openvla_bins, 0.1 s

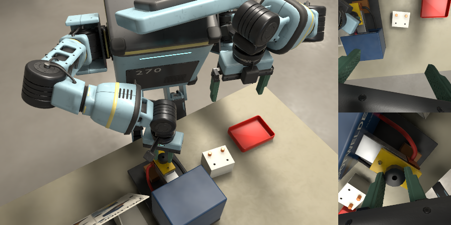R -19 139 1053, -2 62 79, -98 -18 12, 33. L 168 -50 837, -2 61 79, 98 -15 14, 110. Base. Camera 1091, 2 -62 -79

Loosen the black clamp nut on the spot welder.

128 128 128 129 103 96 56 128 128 128 128 128 128 255 128 128 128
